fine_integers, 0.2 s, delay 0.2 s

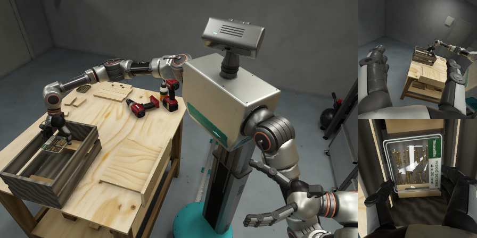R 659 -486 1092, 18 17 -97, 68 -73 -1, 94, tips 0 -59 146, 23 54 146, 0 53 147, -23 53 147. L 305 383 1472, 67 -74 -7, -70 -66 25, 126, tips 0 76 145, 23 -74 147, 0 -74 147, -23 -74 147. Base. Camera 671 555 1993, -45 -62 -65, -83 56 4
65900,-48605,109196,-28165,-11052,-3485,9355,0,-5861,14554,2303,5416,14646,0,5264,14663,-2303,5256,14686,30476,38252,147162,18140,-5415,15109,12610,0,7575,14486,2303,-7409,14652,0,-7409,14652,-2303,-7409,14652,0,0,0

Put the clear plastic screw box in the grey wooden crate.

66848,-47877,100756,-28241,-11098,-3489,7861,0,-3520,14593,2303,4028,14677,0,4090,14680,-2303,3857,14707,30445,38260,147166,18132,-5413,15121,12610,0,7575,14485,2303,-7410,14652,0,-7410,14652,-2303,-7410,14652,-2,-2,3
